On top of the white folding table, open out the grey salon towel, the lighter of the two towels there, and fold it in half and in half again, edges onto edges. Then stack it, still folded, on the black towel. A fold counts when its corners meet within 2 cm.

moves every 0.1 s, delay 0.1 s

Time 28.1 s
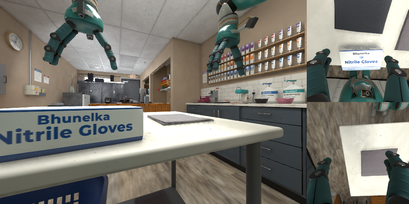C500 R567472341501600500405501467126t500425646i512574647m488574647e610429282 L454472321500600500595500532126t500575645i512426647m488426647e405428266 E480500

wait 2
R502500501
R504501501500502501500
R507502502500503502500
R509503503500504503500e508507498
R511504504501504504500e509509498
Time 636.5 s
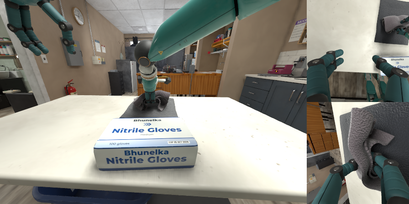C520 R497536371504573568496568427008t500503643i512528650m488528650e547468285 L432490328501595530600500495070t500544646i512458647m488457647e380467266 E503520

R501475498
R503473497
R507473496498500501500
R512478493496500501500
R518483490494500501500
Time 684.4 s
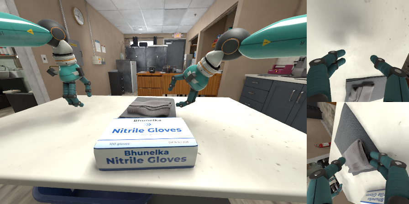C520 R522531353457573554546569443059t500461645i512537647m488537646e602486271 L424535356501597525505475597060t500539646i512462647m488462646e390486274 E503520

R486498499499517500500
R485500499499517500500
R484501499499517500500
R484501499499517500500
R485502499499517500500
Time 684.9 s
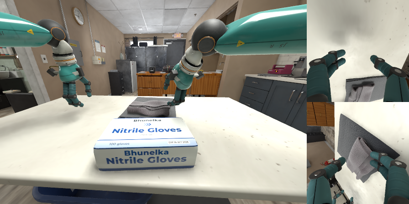C520 R515531352476574563526567430059t500461645i512537647m488538646e593487276 L424535356501597525505475597060t500539646i512462647m488462646e390486274 E503520

R485502499499517499500
R486504498500517499500
R488508499500514500500
R491512500501509500500
R495514501501504500500
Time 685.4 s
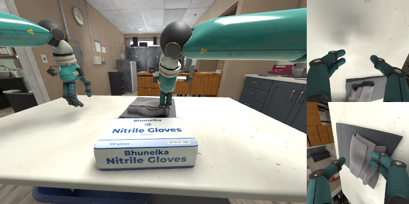C520 R508531354495575566505566425059t500461645i512537647m488538646e579488283 L424533358501597525505475597060t500539646i512462647m488462646e390484276 E503520

R498515500501501500500
R499512500
R499508500501500500500
R499504501
hold
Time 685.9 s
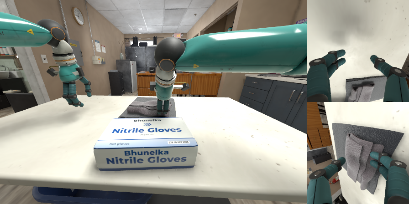C520 R507539353497573568503568427059t500461645i512537647m488538646e576494281 L424535356501597525505475597060t500539646i512462647m488462646e390486274 E503520

hold
hold
R500501499501500500500
R500502499502500500500
R501503499502500500500
R501503499502500500500
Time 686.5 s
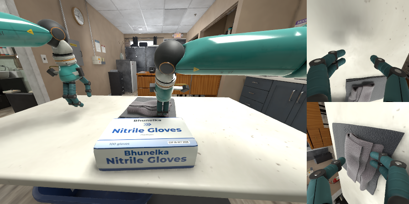C520 R507540353496572569503569428059t500461645i512537647m488538646e576494280 L424535356501597525505475597060t500539646i512462647m488462646e390486274 E503520

R500503498502500500500
R500503498503501500500i500501500
R500503499
hold
Ri500502500
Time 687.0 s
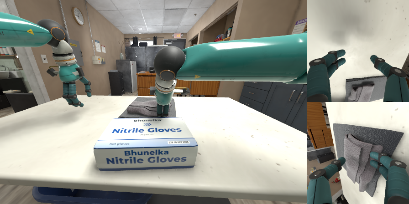C520 R507541352497570572503572431059t500461645i512537646m488538646e576496280 L424535356501597525505475597060t500539646i512462647m488462646e390486274 E503520

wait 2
R501500500497500500500t500505500i500496500m500495500
R501499500492499499500i500495500
R501498500489499499500t500505500
R501498500487500500500t500504500i500497500m500497500
R501499500486500500500t500501500i500500501m500499500
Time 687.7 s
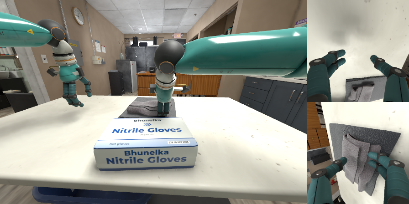C520 R507541352497576565504565424050t500466646i512532646m488533647e575494281 L424535356501597525505475597060t500539646i512462647m488462646e390486274 E503520

R501498500485499499500m500499500
R500501500485499499500
R500502501486500499500
R500503501486500499500i500500499
R500503501486500500500
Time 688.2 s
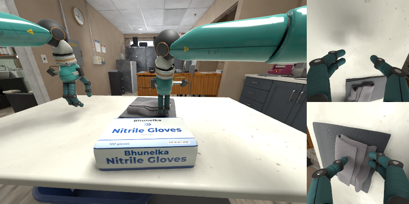C520 R508542351498591542505542409049t500467646i512533647m488532647e569489283 L424535356501597525505475597060t500539646i512462647m488462646e390486274 E503520

R500505501485500500500
R500505502486500499500
R499504502488500499500
R499503501491500500500
R500502500493500500500
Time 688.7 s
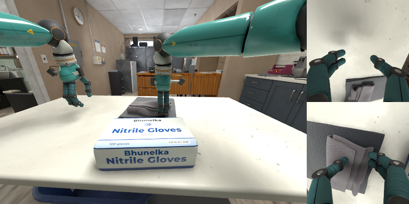C520 R508544352499598517505517402048t500467646i512532646m488532647e556486285 L424535356501597525505475597060t500539646i512462647m488462646e390486274 E503520

R501502500495500499500
hold
hold
R500500500
Rt500501500
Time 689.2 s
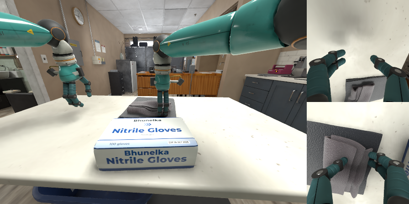C520 R508542354500600510505510401049t500467646i512532646m488532647e549482286 L424533358501597525505475597060t500539646i512462647m488462646e390484276 E503520

R500499500t500499500m500501500
R501493500502500501500
R502485500505500501500
R504480500507500501500
R505480499508498501500
R508485500508493502500
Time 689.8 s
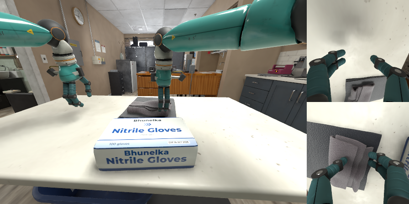C520 R508539352499599516505517402050t500466646i512532646m488533647e557483285 L424535356501597525505475597060t500539646i512462647m488462646e390486274 E503520

R510491500507488503500
R512495501507486504500
R513498501507485504500
R513499501507485503500
R513500501507485503500
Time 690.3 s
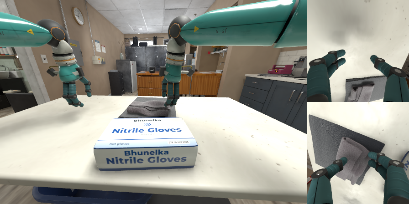C520 R514534352489595529524531408050t500466646i512532646m488533647e573485283 L424535356501597525505475597060t500539646i512462647m488462646e390486274 E503520

R514500501507485504500
R514500501506485504500
R514500501506486503500
R513500502507486503500
R513499501507485504500
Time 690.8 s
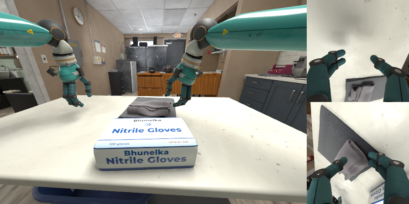C520 R521534353474590535546544423050t500466646i512532646m488533647e587488278 L424535356501597525505475597060t500539646i512462647m488462646e390486274 E503520

R513500501507486504500
R511500501506488503500
R509500501504490502500
R506500501503493502500
R505500501502495501500
